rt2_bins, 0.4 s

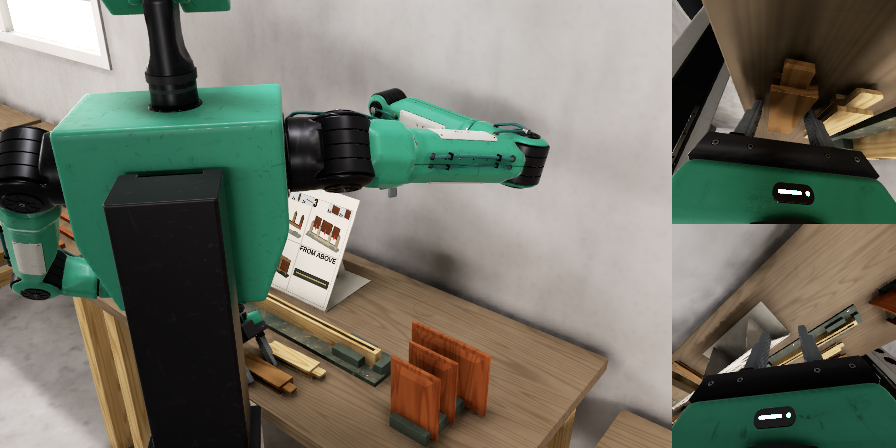R 534 -402 1100, -1 0 -100, -96 -27 1, 42. L 259 -69 796, -41 -40 -82, 70 -71 0, 62. Base. Camera -946 -172 1775, 89 -6 -46, -8 -100 -3

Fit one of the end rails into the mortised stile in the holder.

0 128 128 128 128 128 128 158 128 128 128 128 128 128 213 128 128 128
